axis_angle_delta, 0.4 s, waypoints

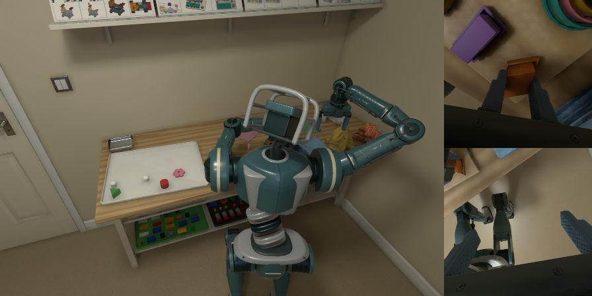R 285 -303 289, 0 0 -100, 0 -100 0, 110. L 402 -142 52, 0 0 -100, 73 -68 0, 29. Base. Camera -729 186 909, 81 2 -59, 1 -100 -1

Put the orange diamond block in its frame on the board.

right position: 0.0 0.0 0.0
left position: 0.0 0.0 -0.9; rotation: 0.62 0.75 0.22 0.1; gripper: 2.4
base: 0.0 0.0 0.0
